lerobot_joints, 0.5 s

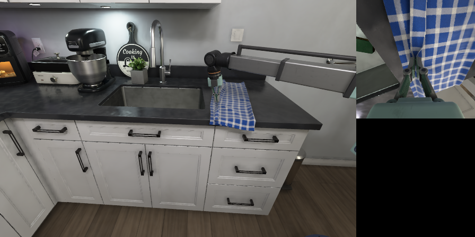R joints -53 91 194 194 -6 -102 67, 554 629 939, -3 -20 -98, -25 -95 21, 2. Torso joints 656. Base. Camera -341 804 1314, 87 5 -50, 6 -100 1
{"j1.pos": -52.9, "j2.pos": 91.0, "j3.pos": 193.8, "j4.pos": 193.8, "j5.pos": -5.6, "j6.pos": -101.6, "j7.pos": 67.1, "grip.pos": 2, "t1.pos": 656.3, "forward.pos": 0.0, "left.pos": 0.0, "turn_left.pos": 0.0}

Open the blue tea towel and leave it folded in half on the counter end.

{"j1.pos": -52.0, "j2.pos": 91.2, "j3.pos": 179.4, "j4.pos": 179.4, "j5.pos": -1.0, "j6.pos": -90.8, "j7.pos": 66.9, "grip.pos": 44, "t1.pos": 656.3, "forward.pos": 0.0, "left.pos": -0.1, "turn_left.pos": 0.0}
